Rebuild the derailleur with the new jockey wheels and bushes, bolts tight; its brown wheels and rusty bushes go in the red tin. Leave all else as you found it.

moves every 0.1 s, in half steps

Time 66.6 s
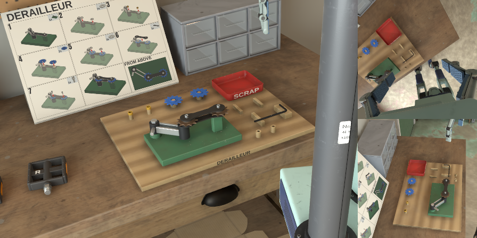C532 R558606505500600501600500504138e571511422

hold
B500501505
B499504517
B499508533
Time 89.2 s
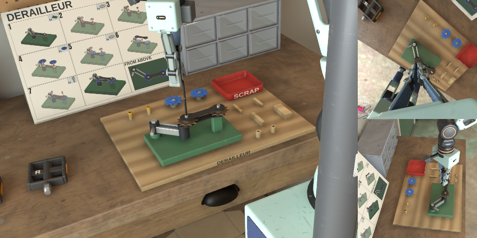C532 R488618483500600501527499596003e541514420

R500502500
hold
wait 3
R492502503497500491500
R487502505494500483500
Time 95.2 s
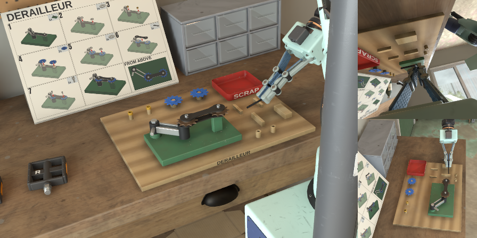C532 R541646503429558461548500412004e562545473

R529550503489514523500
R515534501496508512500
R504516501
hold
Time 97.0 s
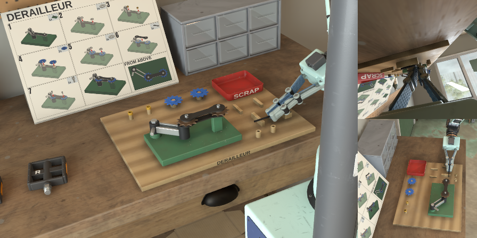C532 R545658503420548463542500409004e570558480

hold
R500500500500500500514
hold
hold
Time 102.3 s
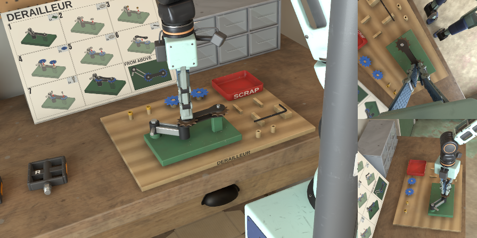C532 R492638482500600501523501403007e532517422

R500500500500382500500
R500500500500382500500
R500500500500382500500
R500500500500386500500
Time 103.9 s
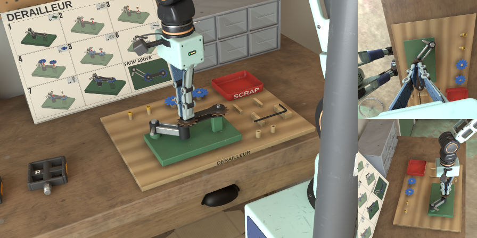C532 R492638482500600500437499577007e543517432

R501500502500384500500
R501500502500384500500
R501500502500382500500
R501500502501392502500
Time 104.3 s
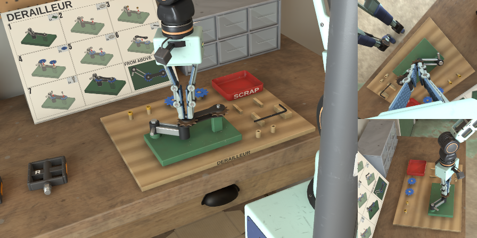C532 R492638482500600500400500500007e547518435

R501500502501432502500
hold
R501500502502496499500
hold
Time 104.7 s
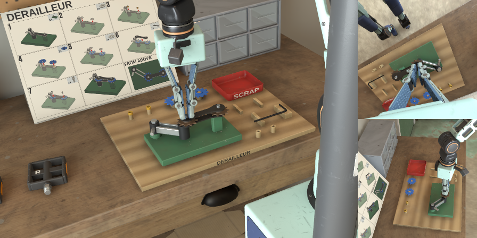C532 R492638482499600501402500480007e548518436

hold
R501500502500552500510
R501500502500602500508
R500500500500616500500
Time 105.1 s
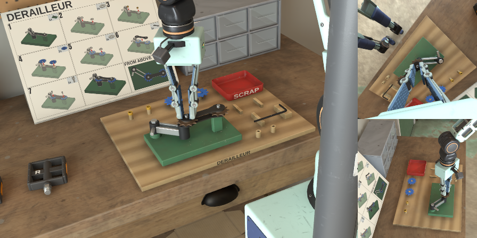C532 R492638482499600501404499529015e547517435

R499500498500618500500
R499500498500616500500
R500500500500616500500
R500500500500616500500
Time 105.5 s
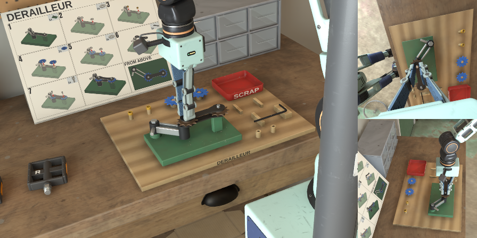C532 R492638482499600501463499593015e544517432

R500500500500618500500
R500500500500616500500
R500500500500620500500
R500500500500618500500
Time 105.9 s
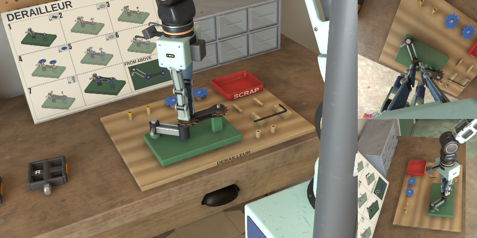C532 R492638482500600501549499587015e541516429

R500500500498618501500
R500500500498616501500
R500500500500618500500
R500500500500616500500
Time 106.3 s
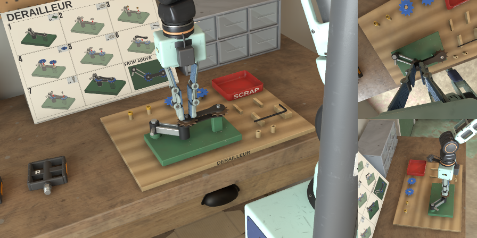C532 R492638482499600501599501516015e538516427

R500500500500618500500
R500500500500616500500
R500500500500618500500
R500500500500620500500
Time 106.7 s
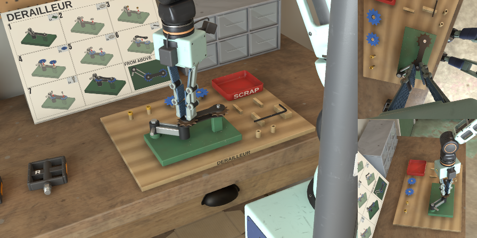C532 R492638482499600501574501433015e535516425

R500500500500616500500
R500500500500618500500
R500500500500618500500e479504484
R500502500500614500500
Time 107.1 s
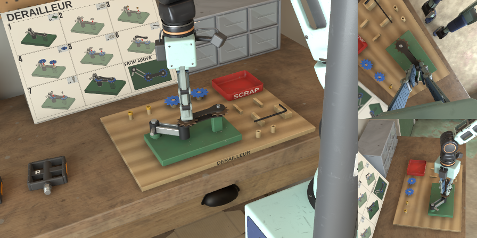C532 R492638482499600501494501400015e532517422

R499500498500608500485
R500500500500568500500
hold
R500500500500502500500
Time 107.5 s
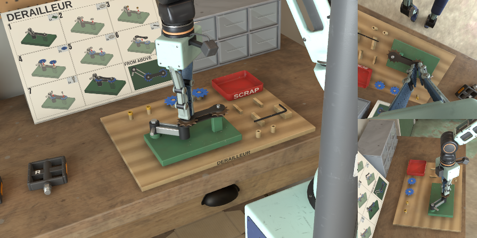C532 R492638482499600501455500411007e530517420

R500500500500492500500
R500500500500450500500
R500500500500406500500
R500500500500388500500
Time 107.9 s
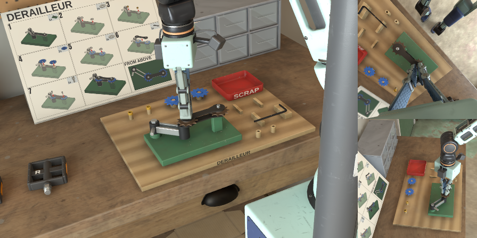C532 R492638482499600501501501400007e531517421

R500500500500382500500
R500500500500382500500
R500500500500382500500
R500502500500384500500
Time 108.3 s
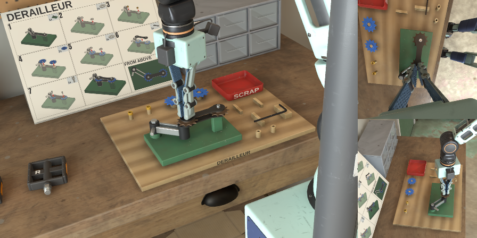C532 R492638482499600501579501438006e534517424

R500502500500384500500
R500502500500382500500
R500502500500382500500
R500502500500384500500
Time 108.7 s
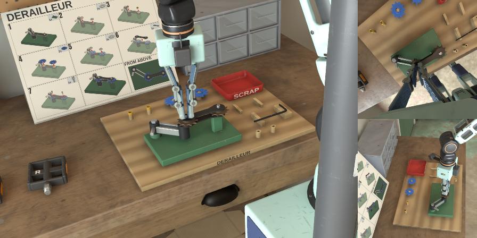C532 R492638482499600501597501524006e537517426

R500502500500384500500
R500502500500384500500
R500502500500382500500
R500502500500384500500
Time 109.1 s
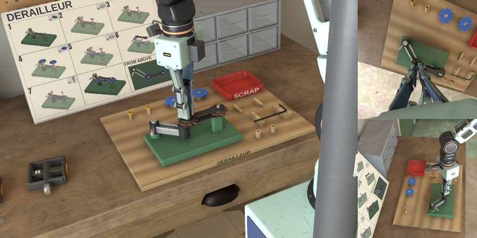C532 R492638482499600500542500591006e540517429

R500502500500384500500
R500502500500386500500
R500502500500384500500
R500502500500382500500
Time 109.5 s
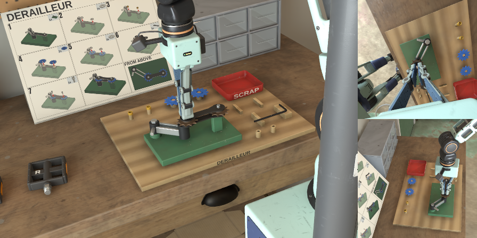C532 R492638482500600500456500590006e543517431

R500502500500384500500
R500502500501382502500
R500502500501382502500
R500502500500382500500
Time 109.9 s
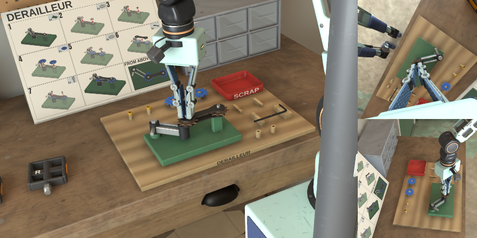C532 R492638482499600501402499521006e546517434

R500502500500392500500
R500502500500436500500
R500502500500478500500
hold
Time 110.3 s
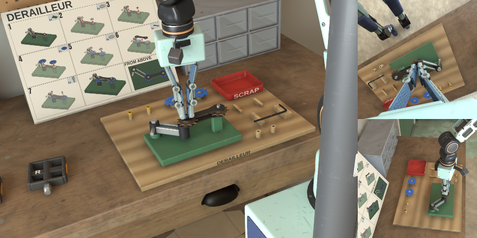C532 R492638482499600500402500480006e548518436

hold
R500502500500550500510
R500502500500600500508
R500502500500618500500
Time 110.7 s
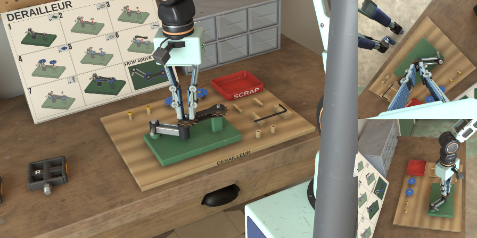C532 R492638482499600501404499527015e546517435

R501500502500620500500
R500500500500620500500
R500500500500618500500
R500500500500618500500
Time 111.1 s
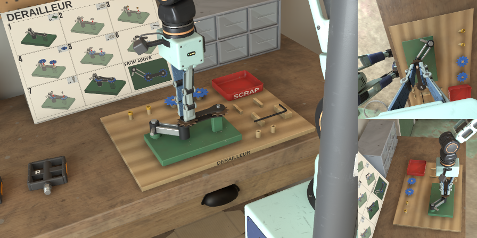C532 R492639482499600501463499593015e543517432

R500500500500618500500
R500500500500616500500
R498498501500614500500
R500498500500618500500
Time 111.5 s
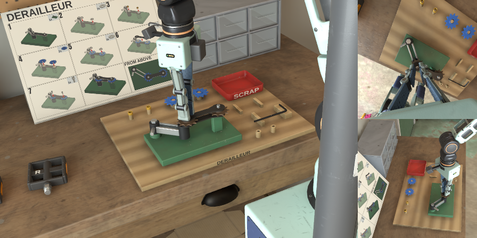C532 R492638482499600501549499587015e540517429

R500500500500618500500
R500500500498616501500
R500500500498618501500
R500500500500616500500
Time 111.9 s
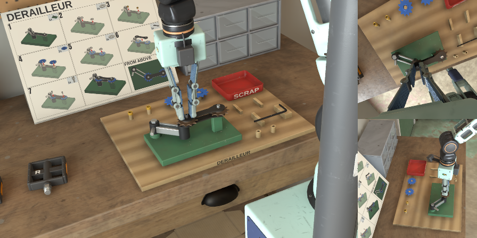C532 R492638482499600500599501517015e538517427

R500500500500616500500
R500500500500618500500
R500500500500614500500
R500500500500614500500
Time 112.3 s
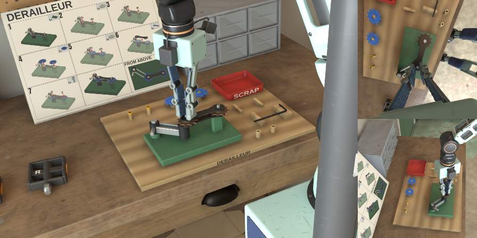C532 R492638482499600501574501433015e535517425

R500500500500616500500
R500500500500616500500
R500500500500618500500
R500500500500618500500
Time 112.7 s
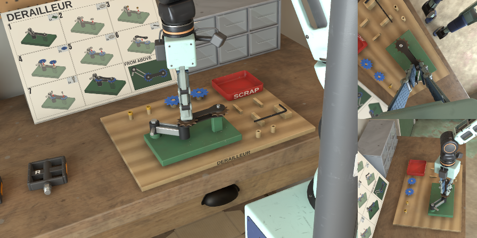C532 R492638482499600501494501400015e533517422

R500500500500610500485
R500500500500566500500
R500500500500524500500
R500500500500504500500
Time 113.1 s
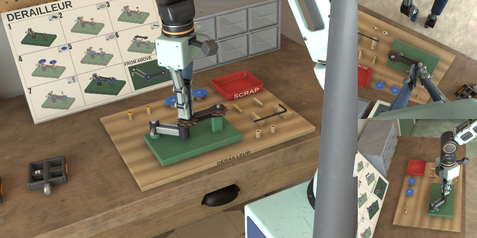C532 R492638482499600501455500411007e531517421

R500500500500492500500
R500500500500450500500
R500500500500406500500
R500500500500386500500
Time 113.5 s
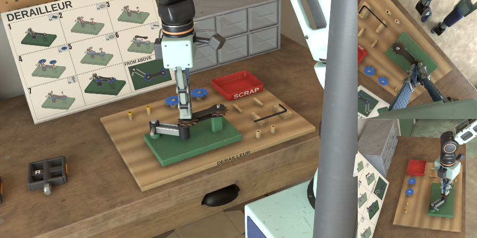C532 R492638482499600501501501400007e532517422

R500500500500384500500
R500500500500382500500
R500500500500384500500
R500500500500382500500
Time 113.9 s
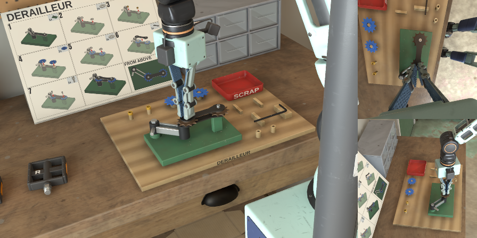C532 R492638482499600501579501438007e535517424

R500500500500382500500
R500500500500382500500
R500500500500380500500
R500500500500384500500
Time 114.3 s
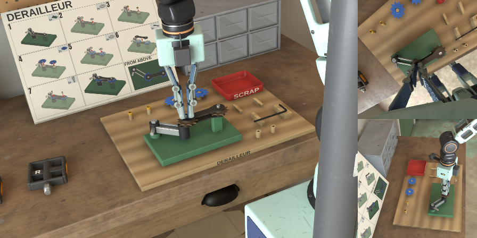C532 R492638482499600500597501523007e538517427

R500500500500382500500
R500500500500382500500
R500500500500384500500
R500500500500386500500
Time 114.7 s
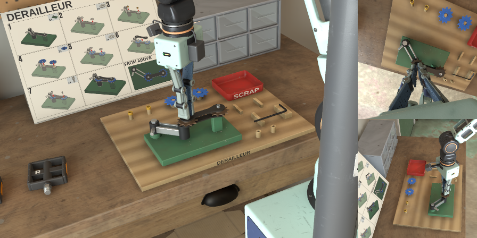C532 R492638482500600500543500590007e540517429

R500500500500382500500
R500500500500382500500
R500500500500380500500
R500500500501384502500
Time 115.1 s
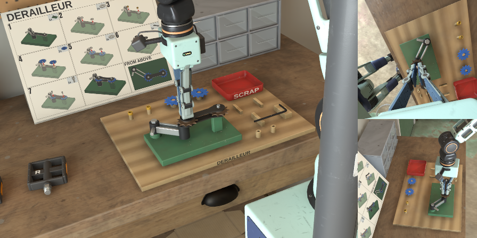C532 R492638482500600500456500590007e543517432

R500500500501382502500
R500500500500382500500
R500500500500382500500e508502510
R500500500500384500500
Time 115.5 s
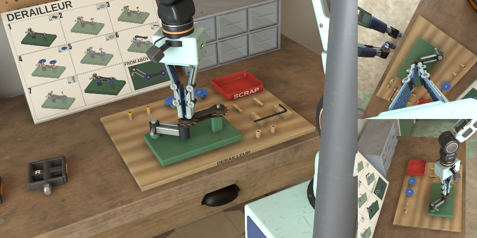C532 R492638482499600500403499522007e546517434

R500500500500390500500
R500500500500432500500
R500500500500476500500
hold
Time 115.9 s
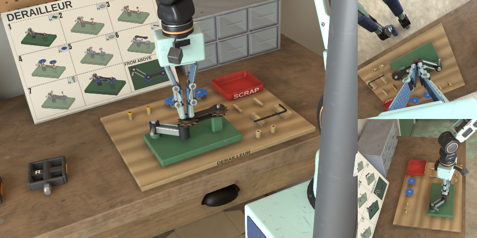C532 R492638482500600500402500481007e547518436

hold
R500500500500550500510
R500502500500600500508
R500502500500616500500
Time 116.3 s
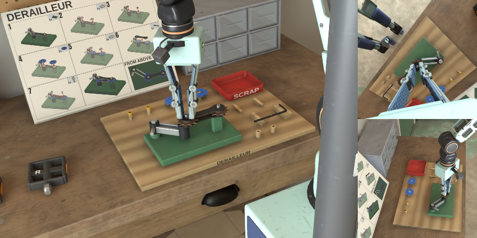C532 R492638482500600500404499528015e546517434

R500500500500618500500
R500498500500618500500
R500500500500616500500
R500500500500616500500
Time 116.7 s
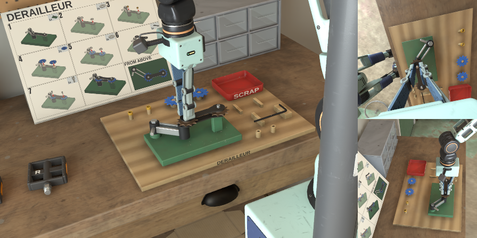C532 R492638482499600501463499593015e543517431

R500500500500616500500
R500500500500616500500
R500500500500618500500
R500500500500616500500
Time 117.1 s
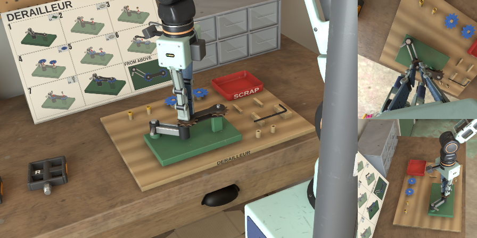C532 R492638482499600501549500587015e540516429

R500500500500616500500
R500500500498616501500
R500500500498616501500
R500500500500618500500
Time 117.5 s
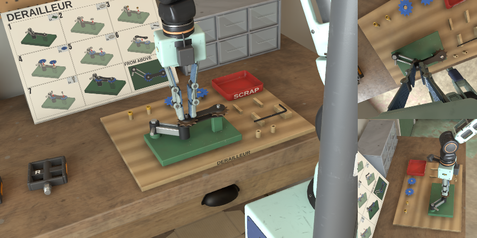C532 R492638482499600500599501517015e538516427

R500500500500614500500
R500500500500618500500
R500500500499616498500
R500500500500616500500
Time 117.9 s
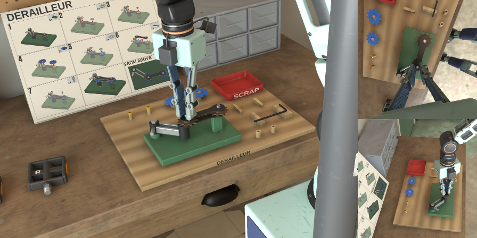C532 R492638482500600500574501433015e535517425

R500500500500616500500
R500500500500616500500
R500500500500616500500
R500500500500618500500
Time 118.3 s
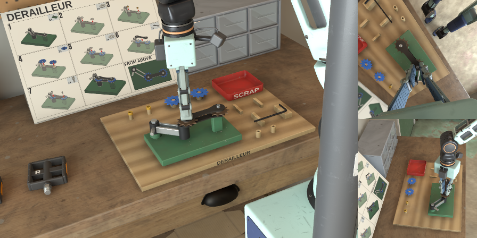C532 R492638482499600501494500400015e532517422

R500500500500608500485
R500500500500566500500
R500502500500524500500
hold
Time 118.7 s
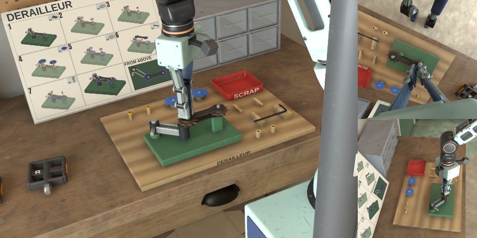C532 R492638482499600501454500411007e530517421

hold
hold
R500500500500492500500
R500500500500450500500
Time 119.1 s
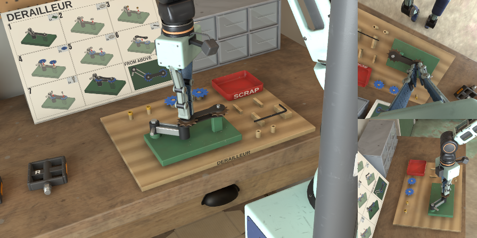C532 R492638482499600501462500407007e530517421

R500500500500406500500
R500500500500388500500
R500500500500384500500
R500502500500384500500
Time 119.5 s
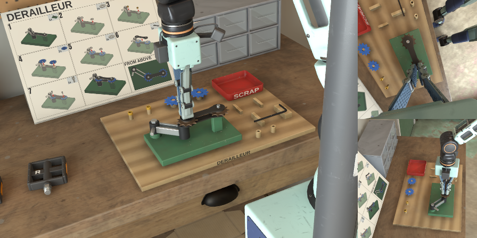C532 R492638482500600501544501410007e533517423

R500502500500384500500
R500502500500382500500
R500502500500380500500
R501502502500382500500
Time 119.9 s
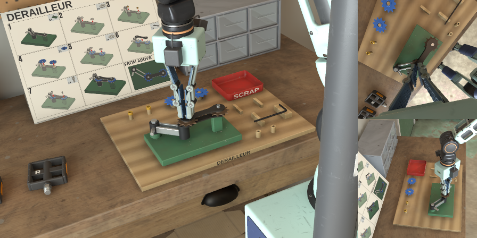C532 R492638482499600501598501480007e536516425

R501502502500386500500
R501502502500384500500
R500502500500382500500
R500502500500384500500
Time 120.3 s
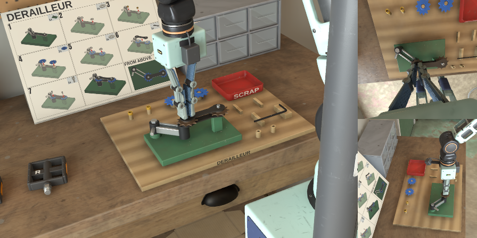C532 R492638482499600501578500563007e539516428

R500502500500384500500
R500502500500380500500
R500502500500382500500
R500502500500384500500
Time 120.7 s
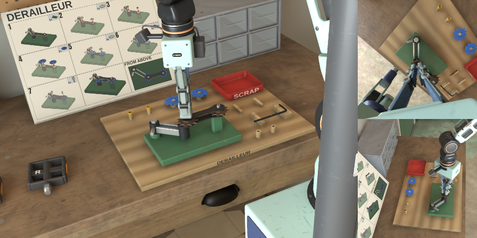C532 R492638482500600501499499600007e542517430

R500502500500386500500
R500502500500384500500
R500502500500382500500
R500502500500384500500
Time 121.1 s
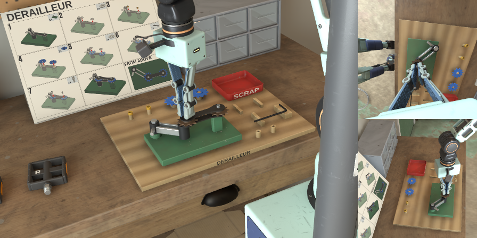C532 R492638482500600500422499562007e545517433

R500502500500384500500
R500502500500382500500e510502509
R500502500500392500500
R500502500500432500500
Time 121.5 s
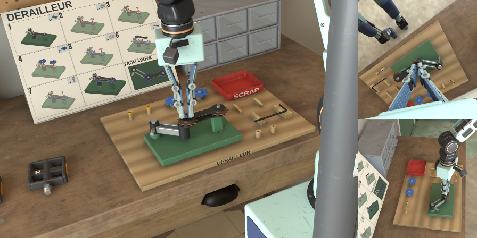C532 R492638482500600500401500485007e547517435

hold
R500502500500498500500
hold
R500502500500508500510
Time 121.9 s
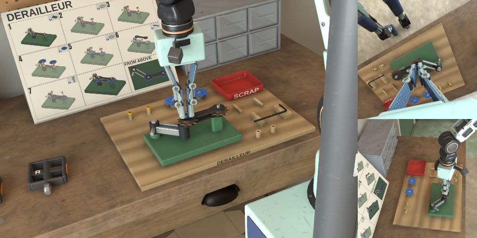C532 R492638482500600500402500481007e547518435

R500502500500548500508
R500502500500590500500
R500500500500608500500
R500500500500612500500
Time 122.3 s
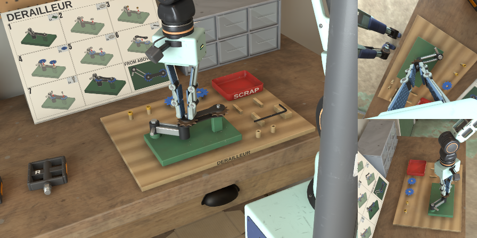C532 R492638482500600500411499545015e545517434

R500500500500610500500
R500500500500612500500
R500500500500612500500
R500500500500612500500
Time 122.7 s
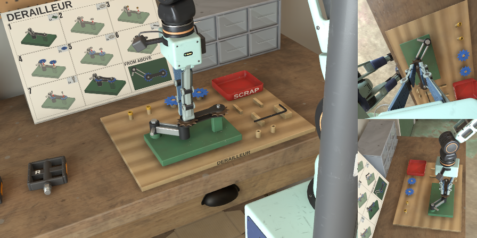C532 R492638482499600501475499597015e543517431

R500500500500610500500
R500500500500608500500
R500500500500610500500
R500500500500612500500
